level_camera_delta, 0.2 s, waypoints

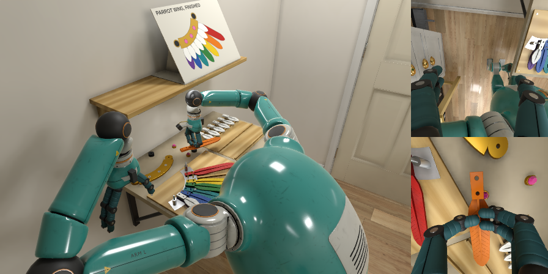R -62 722 1082, -3 100 0, -51 -2 86, 0, tips 0 -8 129, 12 7 131, -12 7 131. L -203 539 530, 0 100 0, 58 0 82, 126, tips 0 75 145, 12 -74 147, -12 -74 147. Base. Camera 774, -1 53 85, 100 2 0

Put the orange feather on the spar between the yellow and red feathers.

R511487448498513499500t500507496i500495497m500495497 L500500500 B500500500
